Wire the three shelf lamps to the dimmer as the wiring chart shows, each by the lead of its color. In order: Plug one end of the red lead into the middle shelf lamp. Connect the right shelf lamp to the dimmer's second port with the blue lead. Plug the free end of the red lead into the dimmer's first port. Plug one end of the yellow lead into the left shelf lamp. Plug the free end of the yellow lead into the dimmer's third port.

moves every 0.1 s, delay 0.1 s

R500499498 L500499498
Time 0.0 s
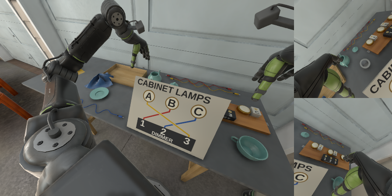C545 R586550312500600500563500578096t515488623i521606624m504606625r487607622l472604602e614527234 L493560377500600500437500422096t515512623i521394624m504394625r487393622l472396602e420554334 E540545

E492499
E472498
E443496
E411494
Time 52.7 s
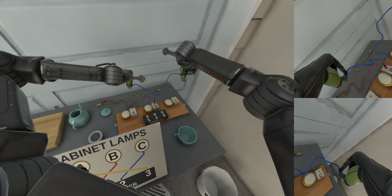C546 R556591378505600502562495578000t513537624i516559625m507544566r490542559l479541554e580547292 L477595367500597525489525404000t513465625i517443626m507456565r490458558l479459553e401538308 E517546

hold
hold
hold
hold
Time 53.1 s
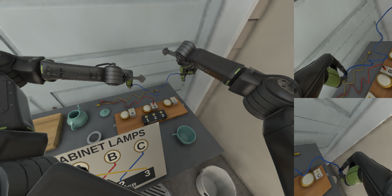C546 R556590379506600502562495578000t513537624i516559625m507544566r490542559l479541554e581547294 L478595368501597526489526404000t513465625i517443626m507456565r490458558l478459553e403538310 E517546

L502500500500500500500
hold
hold
hold
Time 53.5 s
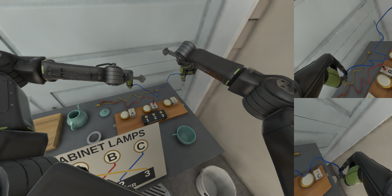C546 R556591379506600502562495578000t513537624i516559625m507544566r490542559l479541554e580547293 L478596368501597525489525404000t513465625i517443626m507456565r490458558l479459553e402538309 E517546

hold
hold
R501503499502500502500 L505502497499499498500
R501508500503500505500 L509507494498499494500
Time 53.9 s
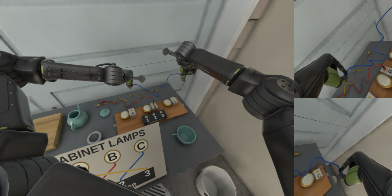C546 R556591379505600503562495578000t513537624i516559625m507544566r490542559l479541554e581548293 L479596368502597525490525404000t513465625i517443626m507456565r490458558l479459553e403538310 E517546

R502516502506500509500 L514513492497498490500
R501522504508499512500 L519517490497496486500
R502525505509499513500t500506498i501493498 L522520488496496484500
R501526506510499514500t500506499i501494499 L522522487495496483500
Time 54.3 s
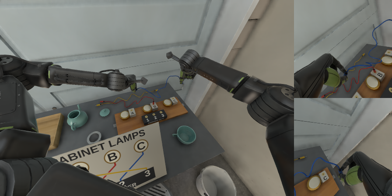C546 R556600382489599513562497578000t513537624i516559625m507544566r490542559l479541554e588555290 L486603364519596521499521402000t513465625i517443626m507456565r490458558l479459553e404543312 E517546

R501526505511499515500 L522522487495495483500
R501526504510499515500 L523522487495495483500e507518507
R502526504510500515500i501493498 L524522487495496482500e509519507
R502527505511500515500i501494498 L523523487495496482500
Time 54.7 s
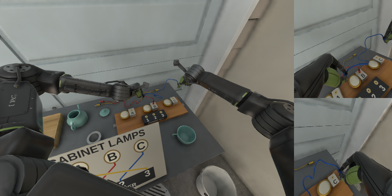C546 R555612385468591527562499578000t512537625i516558626m507544566r490542559l479541554e595566286 L497613359542589515510512401000t513465625i517443626m507456565r490458558l478459553e407551315 E517546

R502527505511499515500 L523523487495495482500
R503530504510499515500t501508497i500493497m500501499 L523524487495495483500
R502528505510499514500t502509497i501492497m500501498r500501499l500501499 L522523489496496484500
R501528506509500512500t502508498i501493498 L520525490497497486500e512527503
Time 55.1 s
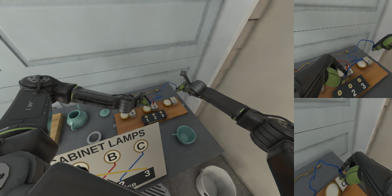C546 R555624389449577539561501579000t512537624i516558625m507545565r490542559l479541553e598578281 L508624354563577513519501402000t513465625i517443626m507456565r490458558l478459553e410564316 E517546

R500528506506500508500t502509497i501492497r500501498l500501499 L513525494498497490500e511522502
R499527505504500505500t502510497i501490497m500500499l500500499 L507525498498498494500e507521499
R499522504t502508497i501491497m500500498l500500499 L502522501499499497500e503521496
R499519502t502507498i501493498m500500499 L500519501t500493498m500500501r500500501l500501501e501519495
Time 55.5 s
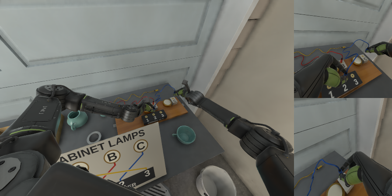C546 R554636392442569543561501579000t512537624i516558625m507545564r490543557l478542552e593586280 L512635353570570513522496402000t513465625i517443626m507456565r490458558l478459553e413573316 E517546

R499512500500500500500t502505498i501495498m500500501l501500500 L499512501e501514496
R500506498t502505499r500499501l501499501 L500506500e500507498
Rm500499502 Le502503500
Rr500500502 L501500499
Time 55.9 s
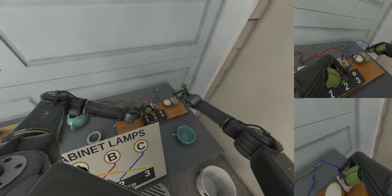C546 R554640392442569543561501579000t512536624i516558625m507544565r490542558l479541552e591588281 L512638353570570513522496402000t512464625i517443626m507456566r490458559l478460554e413577315 E517546

hold
L500499499
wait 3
R500498499
hold
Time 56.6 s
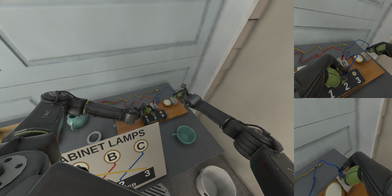C546 R554639392442569543561501579000t512536624i516558625m507544566r490542559l479541553e591587281 L512639354570570513522496402000t512464625i517443626m507456566r490458559l478460554e413577315 E517546

hold
Lt502494498
hold
hold
hold
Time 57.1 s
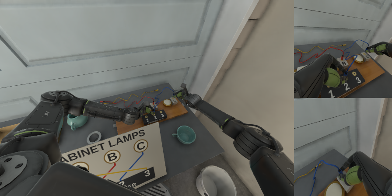C546 R554639392442569543561501579000t512536624i516558625m507544566r490542559l479541553e590587281 L512639354570570513522496402000t513465624i517443626m507456566r490458559l478460554e413577315 E517546

hold
hold
hold
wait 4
R500500498499500503500 L500500500
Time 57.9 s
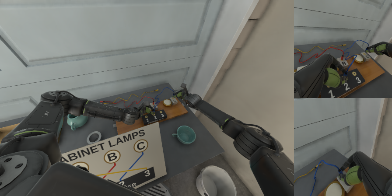C546 R554639392442569543561501579000t512536624i516558625m507544566r490542559l479541553e591587281 L512639354570570513522496402000t513465624i517443626m507456566r490458559l478460554e413577315 E517546

R501502499498500506500 L500501500
R502502499498500507500 L501502500
R501501499498500505500 L501502500
R501500499499500503500
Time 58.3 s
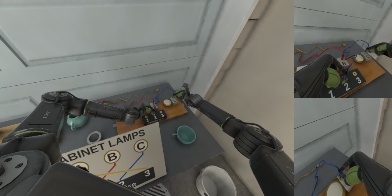C546 R554641392437566541561509579000t512536624i516558625m507544566r490542559l479541553e590586282 L512640354570570513522496402000t513465624i517443626m507456566r490458559l478460554e414578315 E517546

R500499498 L500499499
hold
hold
Rt502507498m500500501l500500501
hold
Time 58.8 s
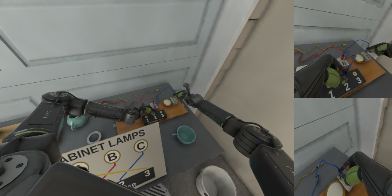C546 R554641392436565541560510579000t513536624i516558625m507544566r490542559l479541553e590586282 L512640354570570513522496402000t513465624i517443626m507456566r490458559l478460554e414578315 E517546

hold
R500499497
hold
hold
